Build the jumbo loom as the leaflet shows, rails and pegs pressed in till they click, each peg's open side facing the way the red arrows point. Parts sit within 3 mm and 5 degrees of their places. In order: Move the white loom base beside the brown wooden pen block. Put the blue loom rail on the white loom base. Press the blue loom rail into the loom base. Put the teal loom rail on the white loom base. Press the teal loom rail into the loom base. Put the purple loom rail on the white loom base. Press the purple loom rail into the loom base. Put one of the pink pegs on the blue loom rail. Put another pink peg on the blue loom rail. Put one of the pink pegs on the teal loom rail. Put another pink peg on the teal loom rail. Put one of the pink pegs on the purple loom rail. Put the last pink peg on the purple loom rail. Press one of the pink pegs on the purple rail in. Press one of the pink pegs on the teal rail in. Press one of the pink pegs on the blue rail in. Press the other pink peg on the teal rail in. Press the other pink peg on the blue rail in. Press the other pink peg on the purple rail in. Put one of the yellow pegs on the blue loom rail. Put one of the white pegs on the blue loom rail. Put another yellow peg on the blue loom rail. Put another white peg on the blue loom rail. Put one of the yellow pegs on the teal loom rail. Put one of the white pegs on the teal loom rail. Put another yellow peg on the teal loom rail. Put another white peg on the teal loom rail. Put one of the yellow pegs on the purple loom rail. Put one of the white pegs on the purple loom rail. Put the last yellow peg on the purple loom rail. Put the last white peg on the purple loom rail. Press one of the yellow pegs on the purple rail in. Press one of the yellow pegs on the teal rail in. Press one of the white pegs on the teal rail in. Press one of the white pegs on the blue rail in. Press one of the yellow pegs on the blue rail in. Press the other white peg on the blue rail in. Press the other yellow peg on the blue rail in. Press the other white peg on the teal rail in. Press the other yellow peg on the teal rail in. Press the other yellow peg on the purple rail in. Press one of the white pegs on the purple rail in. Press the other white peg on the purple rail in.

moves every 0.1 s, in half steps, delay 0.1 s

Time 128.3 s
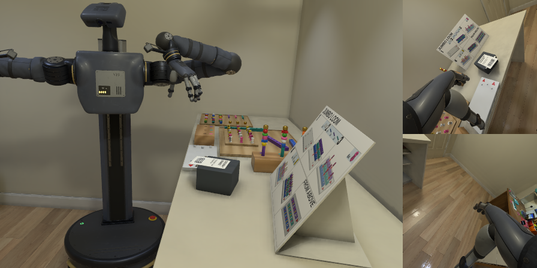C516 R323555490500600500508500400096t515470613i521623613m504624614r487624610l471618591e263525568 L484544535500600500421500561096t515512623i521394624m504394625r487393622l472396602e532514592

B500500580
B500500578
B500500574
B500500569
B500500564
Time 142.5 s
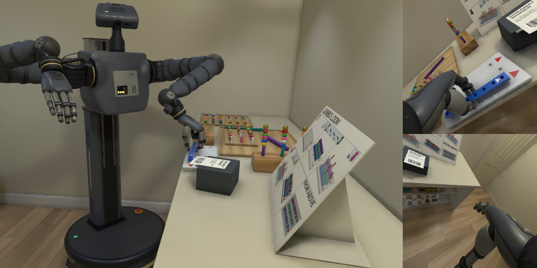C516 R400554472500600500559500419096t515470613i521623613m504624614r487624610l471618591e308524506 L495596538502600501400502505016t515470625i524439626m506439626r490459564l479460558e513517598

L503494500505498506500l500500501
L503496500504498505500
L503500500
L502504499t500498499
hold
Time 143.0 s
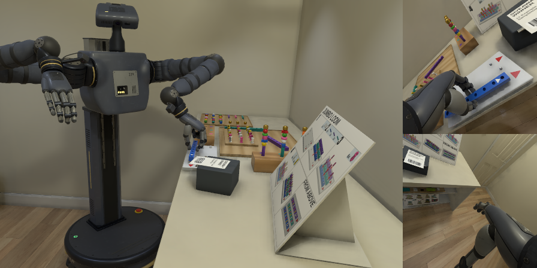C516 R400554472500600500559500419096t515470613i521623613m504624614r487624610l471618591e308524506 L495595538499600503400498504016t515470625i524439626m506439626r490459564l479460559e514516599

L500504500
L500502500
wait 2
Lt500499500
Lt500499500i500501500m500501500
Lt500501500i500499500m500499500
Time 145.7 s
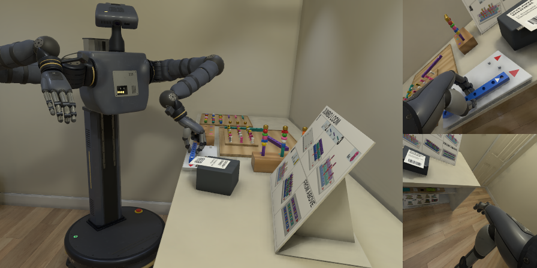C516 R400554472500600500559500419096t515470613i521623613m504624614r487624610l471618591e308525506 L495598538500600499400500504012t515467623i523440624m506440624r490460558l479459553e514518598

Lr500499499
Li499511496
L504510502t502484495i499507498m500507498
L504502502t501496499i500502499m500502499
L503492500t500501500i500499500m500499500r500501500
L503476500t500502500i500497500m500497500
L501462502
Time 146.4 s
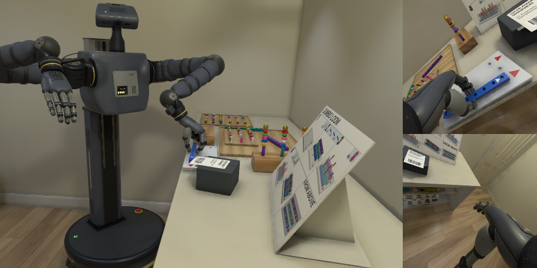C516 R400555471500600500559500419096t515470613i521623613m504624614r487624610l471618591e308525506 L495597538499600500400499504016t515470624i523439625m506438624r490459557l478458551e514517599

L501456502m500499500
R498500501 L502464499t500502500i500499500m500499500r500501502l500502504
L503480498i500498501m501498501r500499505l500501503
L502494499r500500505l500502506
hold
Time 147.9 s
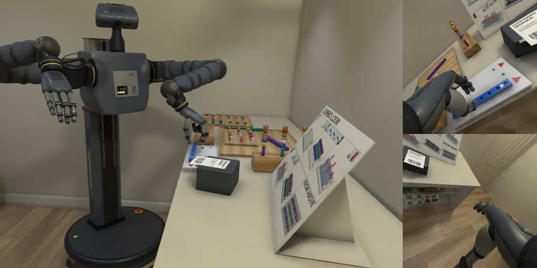C516 R400554472500600500559500419096t515470613i521623613m504624614r487624610l471618591e308525506 L496588538500600500400500504023t515472625i523435626m507434625r490460566l479461559e517522602

L508492514500504500500
L519484531500510500500
L533488553500518500500
L542496571500526500500
L553502586500532500500
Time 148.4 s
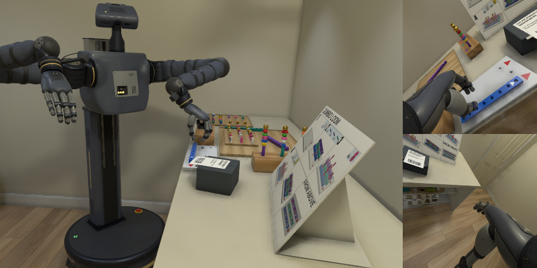C516 R400555471500600500559500419096t515470613i521623613m504624614r487624610l471618591e308525506 L501586546500600500401500514023t515472625i523435626m507434625r490460566l479461559e521520610

L560502592500534500500e537492648
L560500598500536500500e524494663
L557496600500536500500e506504669
L554498597500534500500e490514671
R498500501 L556500593500534500500e471520666
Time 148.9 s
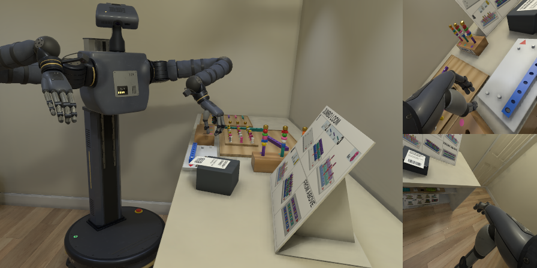C516 R400554472500600500559500419096t515470613i521623613m504624614r487624610l471618591e308525506 L516586571500600500411500545023t515472625i523435626m507434625r490460566l479461559e528519650

R500500500 L558502592500536500500
L558502592500536500500
L554502594500536500500
L553500596500536500500
L554498597500536500500
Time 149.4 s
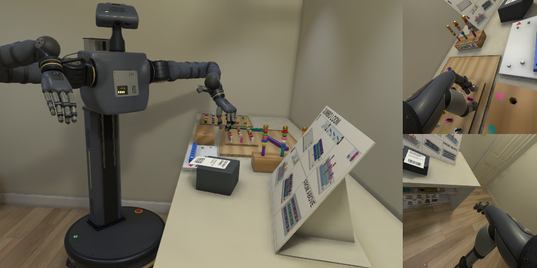C516 R400554472500600500559500419096t515470613i521623613m504624614r487624610l471618591e308524506 L530587596499600499430500572023t515472625i523435626m507434625r490460566l479461559e513527692

L557500597502536499500
L558500599502536499500e432532559
L557500600500536500500e443530544
L555498601500538500500e456522531
L555496599502538499500e473512518
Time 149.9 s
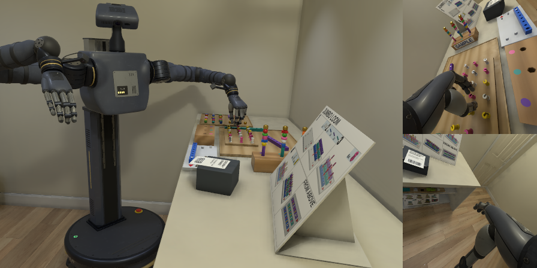C516 R400554472500600500559500419096t515470613i521623613m504624614r487624610l471618591e308525506 L545586623499600499457500590023t515472625i523435626m507434625r490460566l479461559e494536711

L556496593502536499500e491512504
L554498587500536500500
L548506579500534500500
L542516568502532499500
L528526544502526499500
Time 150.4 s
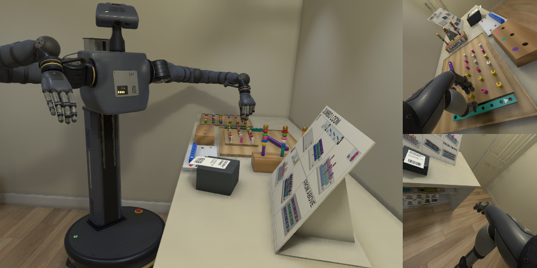C516 R400554472500600500559500419096t515470613i521623613m504624614r487624610l471618591e308524506 L558587647499600499488501599023t515472625i523435626m507434625r490460566l479461559e491538713

L516534521502520499500
L506524508503512500500
hold
L500500500
hold
L499502498t500495500i500505500m500504500
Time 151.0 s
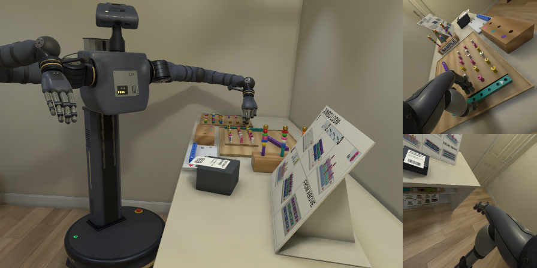C516 R400554472500600500559500419096t515470613i521623613m504624614r487624610l471618591e308524506 L561592652499600500501500600023t515472625i523435626m507434625r490460566l479461559e495536710

L493510498t500494500i500506500m500505500
L489518499t500494500i500506500m500505500
L492514499t500494500i500506500m500505500
L497506500t500494500i500506500m500505500
L501508502t500494499i500506499m500505500
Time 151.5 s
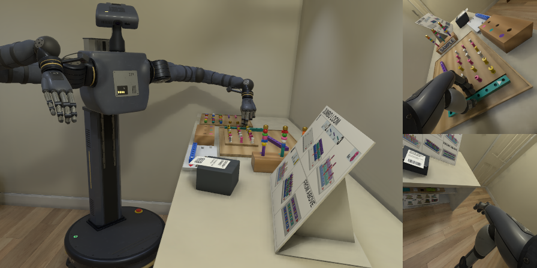C516 R400554472500600500559500419096t515470613i521623613m504624614r487624610l471618591e308524506 L560594651499600500501500600009t515465625i523442626m507440625r490460566l479461559e495537710

L503514500t500494499i500506499m500505500
L503514500t500495500m500505500
L503510500t500499500i500501500m500501500
L508506501t501489496i499505498m499505497r500500499l500500499
L516506501t503475488i497512495m499512494r500500497l500500498
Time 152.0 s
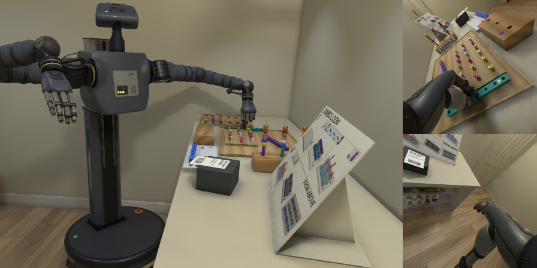C516 R400554471500600500559500419096t515470613i521623613m504624614r487624610l471618591e308524506 L560597651499600500501500600000t515459625i524449625m507447625r490460566l479461559e495536710

L523506500500502500500t505466481i495517492m498516491l501500497
L528506501t504472485i496514493m498512493r500500497
L528506501t504472485m497512493r500500497l501500498
L527506502i496515493m497513493r500500497l500500498
L527506502t505469483i499517492l500500498
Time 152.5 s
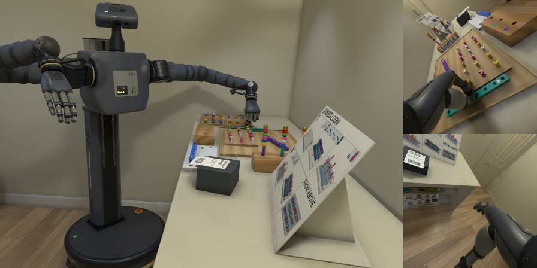C516 R400554471500600500559500419096t515470613i521623613m504624614r487624610l471618591e308524506 L566597651499600500501500600000t514456623i520450625m508450624r491460562l479461556e500534706

L528506501t505468482m497514492r500499498l500499498
L530506503t505468482m498514492
L528506501t505468482i495517492m498515491r499499498l500499499
L526506501t506468481i495517492l500499499
L521504501t506468480i495518491m499516490r499499499l500499499
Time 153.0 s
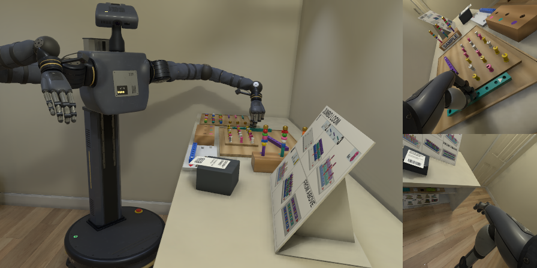C516 R400554472500600500559500419096t515470613i521623613m504624614r487624610l471618591e308524506 L573597651499600500501500600000t515453623i524451625m506450624r490459559l479460553e506531701

L514498502t505471483i495515492m498515492r500499499l500499499
L504490502m499514492
L498480501t503483491i498507496m500506496r500500501l501501501
L497474500t501506500i501492500m501490500r500502503l501502503
L496482498t501523502i501483501m501484501r500500505l501502506
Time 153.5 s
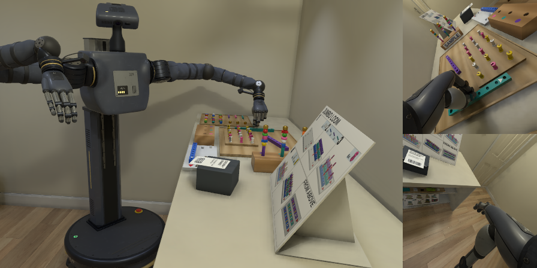C516 R400554472500600500559500419096t515470613i521623613m504624614r487624610l471618591e308524506 L576595651499600500501500600000t514453622i523449625m505450624r490458557l478459552e507531700

Lt500524502i501482500m500483501r500501504l500501505
Li500487500m500487501
Lr500500502l500500502
Lr500500502
L500500500t500501500i500499500r500500502
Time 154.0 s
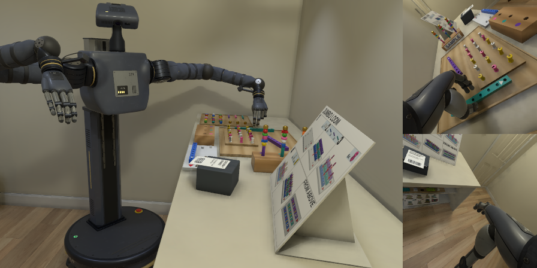C516 R400554472500600500559500419096t515470613i521623613m504624614r487624610l471618591e308524506 L575593651499600500501500600032t515476624i524430625m506430625r490460563l479461559e506531700

L501506502r500500502
L503518500
L504528499
L503532500
L503526500
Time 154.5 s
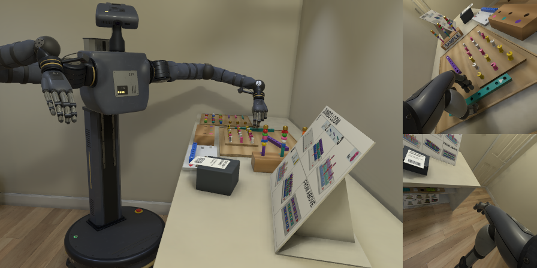C516 R400554472500600500559500419096t515470613i521623613m504624614r487624610l471618591e308524506 L576596651499600500501500600033t515477624i524429625m506429625r490460566l479461559e507530699

L503514500
hold
hold
Lt500496500i500505500m500505500
hold
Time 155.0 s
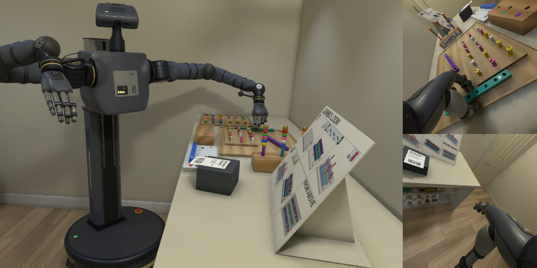C516 R400554472500600500559500419096t515470613i521623613m504624614r487624610l471618591e308524506 L576600651499600500501500600033t515477624i524429625m506429625r490460566l479461559e509530698

Lt500496500i500505500m500505500
Lt500496500i500505500m500505500
Li500505500m500504500
Lt500496500m500503500
Lt500499500
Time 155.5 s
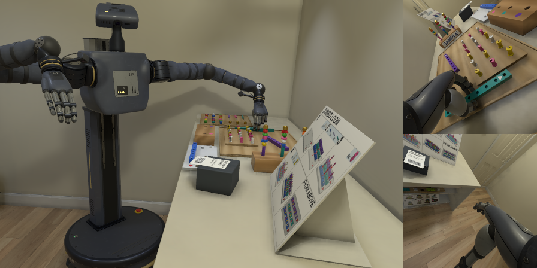C516 R400554472500600500559500419096t515470613i521623613m504624614r487624610l471618591e308524506 L576599651499600500501500600019t515471624i524437625m506437625r490460566l479461559e509530698

Lt501488497i499506498m500506498r500500499l500500499
L500490500t502479492i498511496m499511495r500500497l500500497
L499468498t502478492i498511496l501500497
L499448498t502481493r500500497
L499442498t501482494m500509496r500500497l501499498
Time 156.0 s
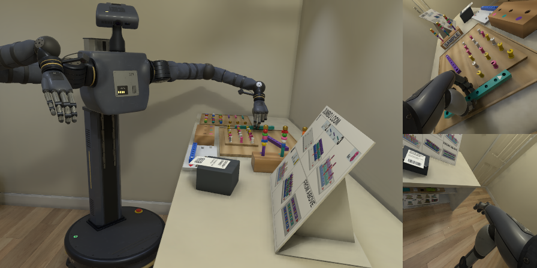C516 R400554472500600500559500419096t515470613i521623613m504624614r487624610l471618591e308524506 L576595651499600500501500600012t515467623i523439625m506440624r490460563l479461557e508530699

L500452500t501484495i499510497m500508497l500500498
L502474499t501486495i499509497r500500497l500500498
Lt501488496i499507498m500506498l500500498
Lt501490497i499505498m500505498r500499497l500499498
Lt501491498l500499498
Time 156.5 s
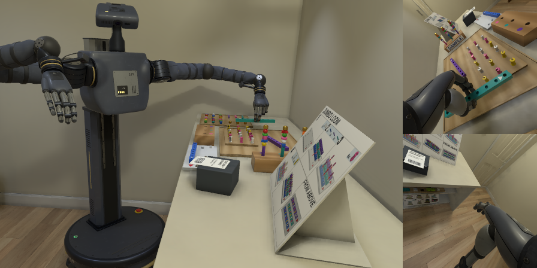C516 R400554472500600500559500419096t515470613i521623613m504624614r487624610l471618591e308524506 L576587651500600500501500600013t515468624i523439625m506439625r490460559l479460553e507530700

L496496495500498500500t501492498m499504498
L492486486500492500500i500505499r500499499l500499499
L483482471500484500500t501491497l500499499
L470490447500478500500t501490497r499499499
L458498429500474500500
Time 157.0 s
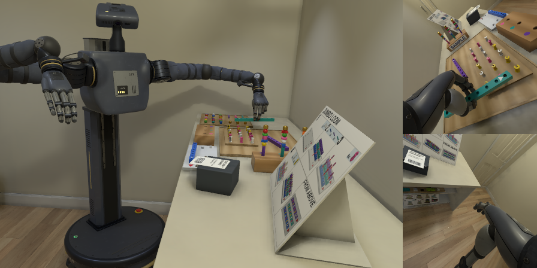C516 R400554472500600500559500419096t515470613i521623613m504624614r487624610l471618591e308524506 L574585646499600500493500600014t515468624i524440625m506440625r490458557l478459551e505531702

L446502413499470498500
L438502406497466500500m500505498r500499499
L432502408498466501500
L431498409498466501500
L433498405497464500500
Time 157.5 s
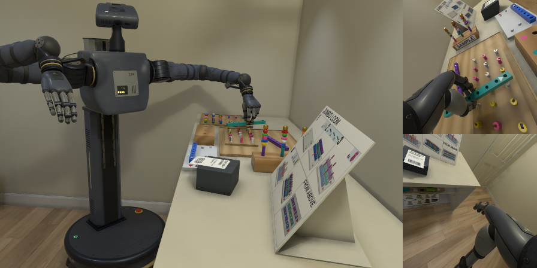C516 R400554472500600500559500419096t515470613i521623613m504624614r487624610l471618591e308524506 L559585623500600500465500594014t515468624i524440625m506440625r490457556l478458551e501533706

L434496404497464500500
L438496406498466501500
L442496408498466501500
L445500409498464501500e554474429
L442502408498464501500e560470411
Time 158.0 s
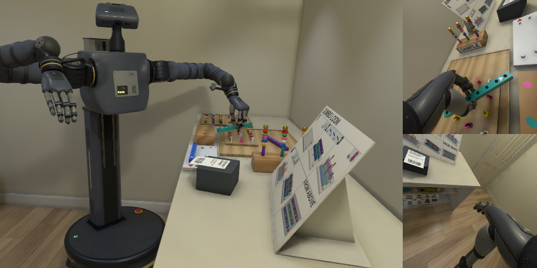C516 R400554472500600500559500419096t515470613i521623613m504624614r487624610l471618591e308524506 L542585597500600499437501578014t515468624i524440625m506440625r490457556l478458551e509529698

L442500408499464498500e561468395
L441502407499466498500e557470373
L438502406498466501500e548472362
L436500406498464501500e537478348
L438500406500464500500e523482339
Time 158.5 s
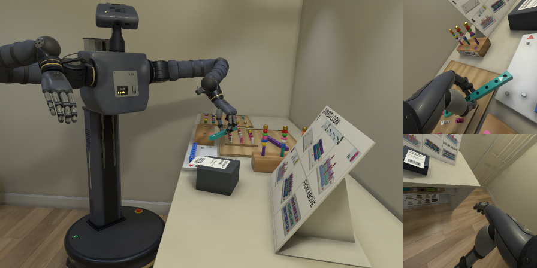C516 R400555472500600500559500419096t515470613i521623613m504624614r487624610l471618591e308525506 L527585572500600498416501554014t515468624i524440625m506440625r490457556l478458551e524521668

L440500405500466500500e506488337
L442500404500466500500e491494343
L441498407497466500500e476500350
L441496417499470498500e468500369
L449502433500472500500e465506391
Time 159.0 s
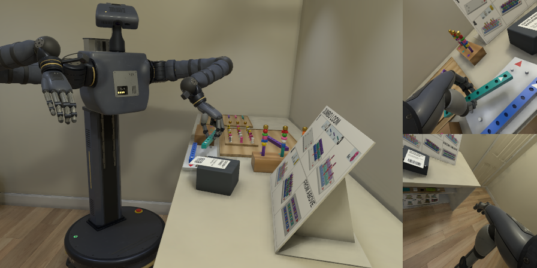C516 R400555471500600500559500419096t515470613i521623613m504624614r487624610l471618591e308525506 L513585549502600498404502528014t515468624i524440625m506440625r490457556l478458551e526519626

L464520452500474500500e470520417
L480536470497480500500e476528443
L493542485497486500500i498506498m500504499e486524468
L499534496500492500500
L500518500
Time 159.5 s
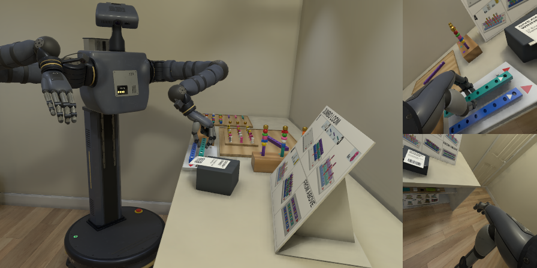C516 R400555472500600500559500419096t515470613i521623613m504624614r487624610l471618591e308524506 L504593537502600498400503506014t515468624i523440625m506439625r490457556l478458551e519523606

hold
R498500501 L500498500t500491498
Li500505498
L499500498t500492498
Li500504499m500503499
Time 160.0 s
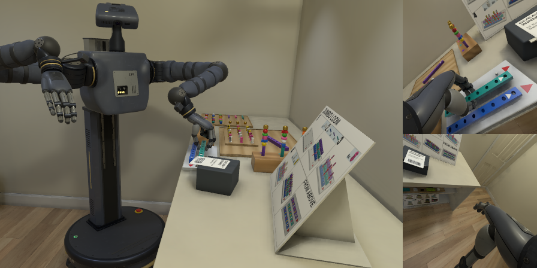C516 R400555472500600500559500419096t515470613i521623613m504624614r487624610l471618591e308524506 L504594537502600498400503506014t514469624i523440625m506440625r490457556l478458551e519525605

L496502498498500501500t501493498
L496504495t501494498
L496504495t501495499i499503499m500502499
L498506497499502498500r500500501
L499506498t501494499l500500501
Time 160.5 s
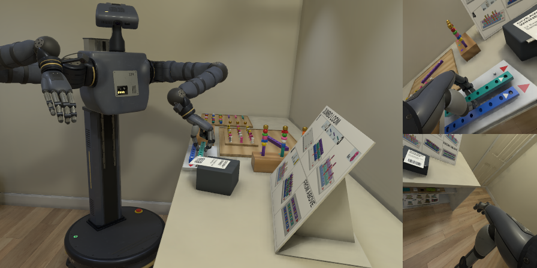C516 R400555472500600500559500419096t515470613i521623613m504624614r487624610l471618591e308524506 L504595536502600497400502506014t515469624i524440625m506439625r490457556l478458551e518525604

L500506500500500500500
L498504501
L498504501
hold
hold
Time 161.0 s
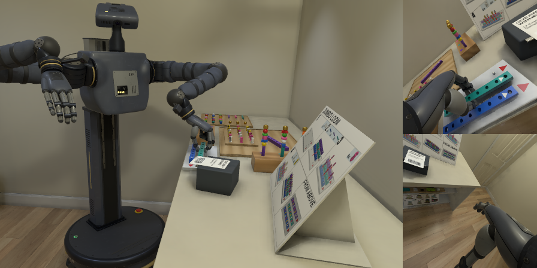C516 R400555472500600500559500419096t515470613i521623613m504624614r487624610l471618591e308524506 L503595535503600497400503506014t515469624i523440625m506439625r490457557l478458552e518526604

L501504502500498503500
L502502503i500504499m500503499r500500501
L502502503501496504500
L502502503501496504500
L501504502
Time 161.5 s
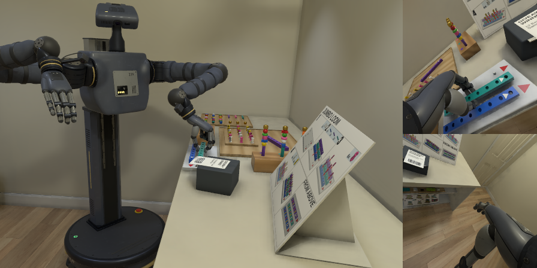C516 R400555472500600500559500419096t515470613i521623613m504624614r487624610l471618591e308524506 L504595536500600497400500504014t515469624i524440625m506439625r490457558l478458552e518526605

L501506502t501495499l501501501
L501510502t501496499i499503500r500501501
L501512502m500502500
Li499502499l500500501
Lt500497499r500500501
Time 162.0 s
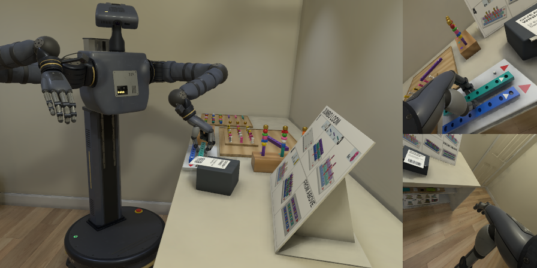C516 R400555472500600500559500419096t515470613i521623613m504624614r487624610l471618591e308524506 L504596536500600497400500503014t515469624i524440626m507439625r490458559l479459553e519527605

Lt500498500m500501500r500500502l500500502
Lt500497500l501501502
Lt501492498i500503499m500503498
L501502502499498498500r500500498l500500499
Lt501494499i500502500m500503499l500499498
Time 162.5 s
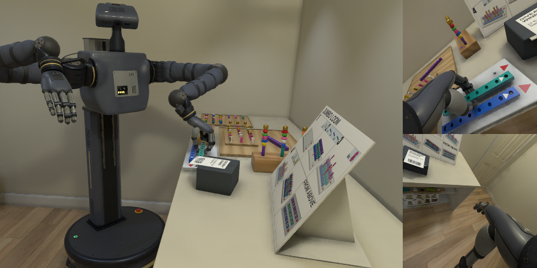C516 R400555472500600500559500419096t515470613i521623613m504624614r487624610l471618591e308524506 L504597536500600497400500503014t515469624i524440625m507439625r490458561l479460555e519527605

L500500500499496496500
L500498500t501493498i499503499
L501502502500498497500t500495498m499503499
L501504502t500496499i500502500m499502499
L498506501t500497499i500501500r500500501l500500501
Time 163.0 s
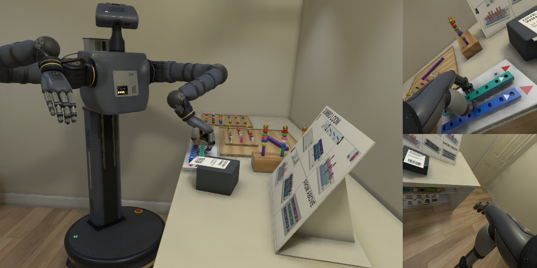C516 R400555471500600500559500419096t515470613i521623613m504624614r487624610l471618591e308524506 L504597536503600496400503501014t515469624i523440625m506439625r490458559l478459553e518527604

Lt501494499i500503499m500503499
L500504503t501495499i500502499
Lt500496499m500502499
Lt500497499
Lr500500501l501501501
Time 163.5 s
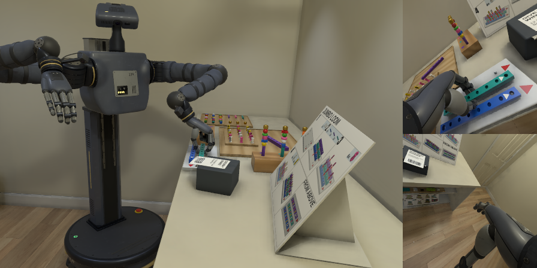C516 R400555471500600500559500419096t515470613i521623613m504624614r487624610l471618591e308524506 L504598536503600496400503501015t516469624i524440625m506439625r490458560l478459554e518528604

Lt500498500i499501500m500501500
Lt500499500i500501500l500499500
Lt500501500i500499500m500499500r500500499l500499499
Lt500502500i500498500m500498500
Lt500503500i500497500m500497500
hold
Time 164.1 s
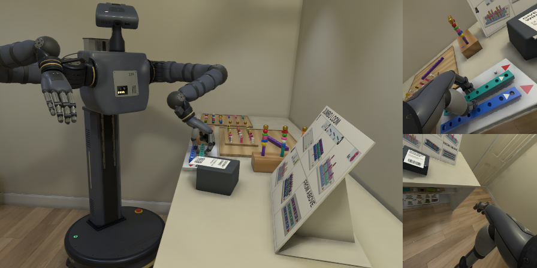C516 R400555472500600500559500419096t515470613i521623613m504624614r487624610l471618591e308524506 L504598536502600496400502501016t516470624i524438625m507438626r490458560l478459554e518528604

Lt499503500
hold
L499500498t499504501
L499498498504500502500t499505501
L499496498506500505500
hold
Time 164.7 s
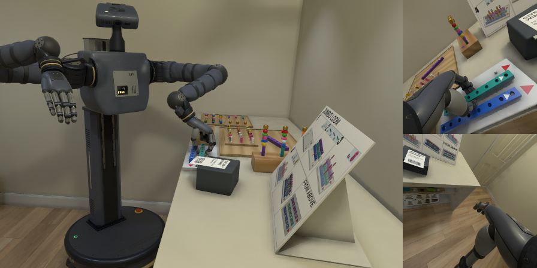C516 R400555472500600500559500419096t515470613i521623613m504624614r487624610l471618591e308524506 L504597536502600497400502501019t516470624i524436625m507435626r490459560l478459554e518528604

L499498498501500502500t499505501
hold
Lt499497501i500504500m500504500r500501506l500502506
Lt500491498i499505499m499506498l500502505
Lt502476491i498512496m499512494r500500502l500500502
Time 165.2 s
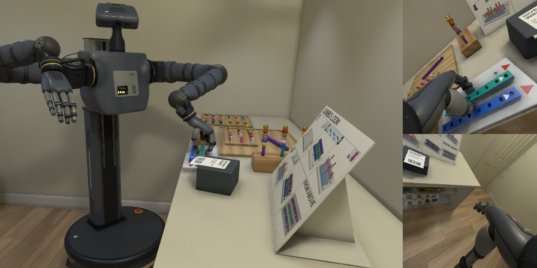C516 R400555472500600500559500419096t515470613i521623613m504624614r487624610l471618591e308524506 L504597536500600499400500501019t515471625i524437626m507436626r490459561l479460555e518528604

Lt503472488i498513495m499513494r500500497l501499497
L501502502t502481493i498509497m500509496
L503506500t503475490i498512496m500512495r500500497l501499498
L503510500t503476490r500500497l500499498
L503510500t503477491i498511496m499511495l500500498
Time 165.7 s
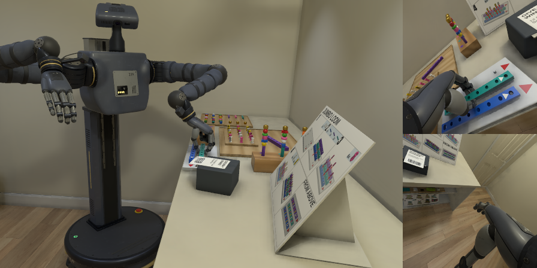C516 R400555472500600500559500419096t515470613i521623613m504624614r487624610l471618591e308524506 L504598536500600499400500501012t515467624i523440625m507439624r490459561l479460555e518528603

R503500500 L503512500t502479492i498509496m499509496r500499497l500500498
Lt502480493i499508497m499508497l500499498
L502510503t502481493r499499498l500499498
R502500499 Lt503479492r499499498l500499498
Lm499508496
